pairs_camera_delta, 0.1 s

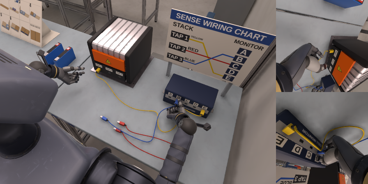R 204 57 927, 6 -77 63, -20 61 77, 14, tips 15 27 125, 15 67 125, 6 43 74, -10 40 67, -21 39 59. L -301 -113 960, 90 -23 37, 24 -44 -87, 13, tips 15 -27 125, 15 -67 125, 6 -43 74, -10 -40 66, -21 -39 60. Base. Camera 1692, 1 -60 -80

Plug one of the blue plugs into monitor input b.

R: position x=-2 y=+18 z=-20 rotation rx=-0.7 ry=+1.6 rz=-2.7 grip=-14 thumb thumb_x=+1 thumb_y=+13 thumb_z=-3 index index_x=+2 index_y=-11 index_z=-3 middle middle_x=+0 middle_y=+0 middle_z=-3 ring ring_x=+0 ring_y=+0 ring_z=-3 little little_x=+1 little_y=+0 little_z=-2 | L: position x=+0 y=+0 z=+0 grip=+1 thumb thumb_x=+0 thumb_y=+0 thumb_z=+0 index index_x=+0 index_y=+0 index_z=+0 middle middle_x=+0 middle_y=+0 middle_z=+1 ring ring_x=+0 ring_y=+0 ring_z=+0 little little_x=+0 little_y=+0 little_z=+0 | base forward=+0 left=+0 turn_left=+0.0
